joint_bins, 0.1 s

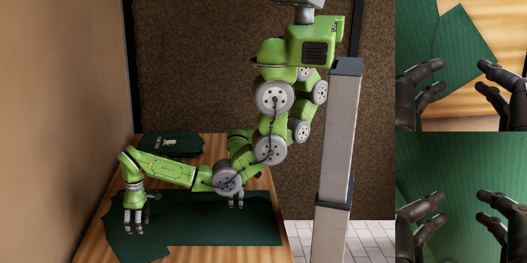R joints -58 -42 62 83 133 129 89, 233 39 888, 1 -1 -100, -22 98 -1, 42, tips 18 -29 147, 18 29 146, -18 29 147, -18 -29 147. L joints 20 1 37 71 54 -140 -44, 491 345 914, 0 -1 -100, -21 98 -1, 42, tips 18 29 147, 18 -29 147, -18 -29 147, -18 29 147. Torso joints 794. Base. Camera -154 1357 1731, 35 -86 -37, -93 -37 -3

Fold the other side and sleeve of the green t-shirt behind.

119 130 126 129 128 128 136 85 128 128 128 128 128 128 128 128 128 128 128 128 130 130 127 127 127 129 127 85 128 128 128 128 128 128 128 128 128 128 128 128 128 128 128 128
